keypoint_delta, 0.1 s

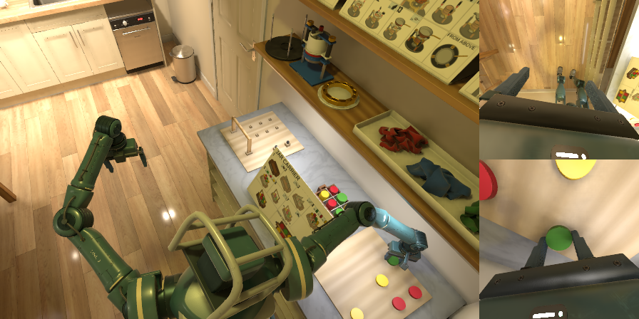R 693 1251 427, 0 100 0, -95 0 30, 48. L -404 857 634, 0 100 0, 97 0 23, 110. Base. Camera 1274, 1 79 62, 100 -1 0

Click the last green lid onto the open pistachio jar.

R498495502490501502509501496
